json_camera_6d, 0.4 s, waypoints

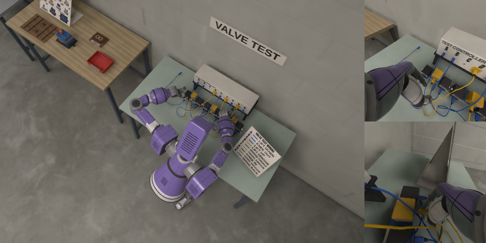R 398 33 2284, 5 4 100, 57 82 -6, 0, tips 12 39 123, 20 58 125, 7 45 63, -10 44 55. L 29 -189 2226, 56 53 64, 25 63 -74, 15, tips 15 -26 124, 15 -68 126, 6 -44 74, -10 -40 66. Base. Camera 2198, 2 -41 -91
{"right": {"position": [0.398, 0.033, 2.284], "rotation": [0.820, -0.571, -0.023, 0.569, 0.820, -0.061], "gripper": 0.000, "thumb": [0.012, 0.039, 0.123], "index": [0.020, 0.058, 0.125], "middle": [0.007, 0.045, 0.063], "ring": [-0.010, 0.044, 0.055]}, "left": {"position": [0.029, -0.189, 2.226], "rotation": [0.792, -0.569, -0.223, 0.246, 0.632, -0.735], "gripper": 0.015, "thumb": [0.015, -0.026, 0.124], "index": [0.015, -0.068, 0.126], "middle": [0.006, -0.044, 0.074], "ring": [-0.010, -0.040, 0.066]}, "base": [0.000, 0.000, 0.000]}

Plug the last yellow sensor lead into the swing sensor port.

{"right": {"position": [0.400, 0.033, 2.286], "rotation": [0.707, -0.707, -0.024, 0.707, 0.707, 0.007], "gripper": 0.000, "thumb": [0.019, 0.063, 0.112], "index": [0.021, 0.032, 0.112], "middle": [0.007, 0.044, 0.063], "ring": [-0.010, 0.044, 0.055]}, "left": {"position": [0.030, -0.189, 2.226], "rotation": [0.792, -0.569, -0.223, 0.246, 0.632, -0.735], "gripper": 0.015, "thumb": [0.015, -0.026, 0.125], "index": [0.014, -0.067, 0.125], "middle": [0.006, -0.044, 0.073], "ring": [-0.010, -0.040, 0.066]}, "base": [0.000, 0.000, 0.000]}
